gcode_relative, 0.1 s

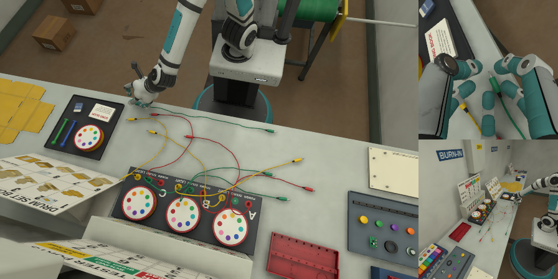R 380 -360 53, 0 -70 -71, -1 71 -70, 36, tips 0 -26 147, 25 -8 146, 15 21 146, -15 21 147, -25 -8 146. Base. Camera 808 116 819, -37 -15 -92, -24 97 -6

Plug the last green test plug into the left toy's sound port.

G91 G1 X2.8 Y0.6 Z-3.4 A-0.1 B-0.1 C-0.9 S36.2
